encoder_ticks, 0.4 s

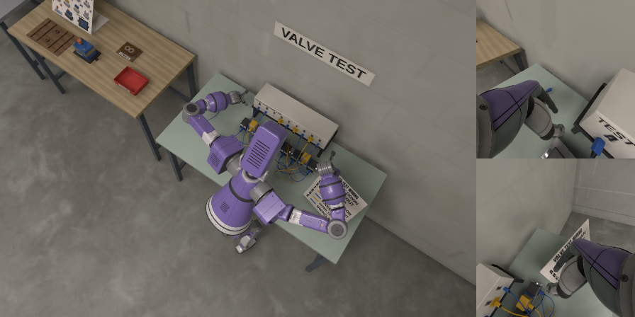R joints 125 65 -76 129 88 -99 143, 420 -200 412, 30 55 -78, 38 -82 -43, 15, tips 15 26 124, 15 68 125, 7 44 74, -10 40 66. L joints 87 97 -83 109 62 -54 113, 426 495 196, 40 -38 -84, -24 -92 30, 15, tips 15 -26 124, 15 -68 126, 6 -44 74, -10 -40 66. Torso joints 494. Base. Camera -466 -451 2198, 28 30 -91, 77 -63 2
3476,2792,1181,3511,3053,920,3670,15,15,26,124,15,68,125,7,44,74,-10,40,66,3034,3154,1103,3293,2757,1430,3331,15,15,-26,124,15,-68,126,6,-44,74,-10,-40,66,494,0,0,2048

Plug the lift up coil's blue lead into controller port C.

3476,2792,1181,3511,3053,920,3670,15,15,26,125,15,68,125,7,44,74,-10,40,66,2966,3060,1059,3125,2566,1440,3515,15,15,-26,125,14,-67,125,6,-44,73,-10,-40,66,494,0,0,2048
